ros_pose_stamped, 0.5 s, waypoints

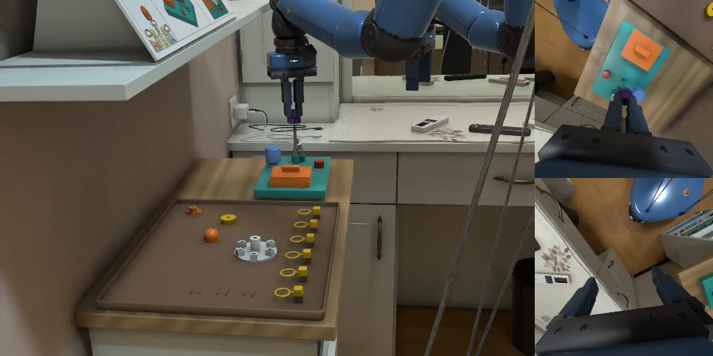R 334 -391 156, 0 0 -100, 0 100 0, 94. L 502 -49 153, 0 0 -100, 78 63 0, 13. Base. Camera -92 1110 481, 47 -81 -34, -87 -48 -5
right_pose: {position: {x: 0.3340, y: -0.3913, z: 0.1563}, orientation: {x: 0.000, y: -1.000, z: 0.000, w: 0.000}}
right_gripper: {position: 0.0940}
left_pose: {position: {x: 0.5024, y: -0.0495, z: 0.1529}, orientation: {x: -0.431, y: -0.903, z: 0.000, w: 0.002}}
left_gripper: {position: 0.0130}
base: {forward: 0.0000, left: 0.0000, turn_left: 0.000}

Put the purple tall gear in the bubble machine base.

right_pose: {position: {x: 0.3340, y: -0.3908, z: 0.1565}, orientation: {x: 0.000, y: -1.000, z: 0.000, w: 0.000}}
left_pose: {position: {x: 0.5047, y: -0.0554, z: 0.1470}, orientation: {x: -0.431, y: -0.903, z: 0.002, w: 0.001}}
left_gripper: {position: 0.0003}
base: {forward: 0.0001, left: 0.0000, turn_left: 0.000}
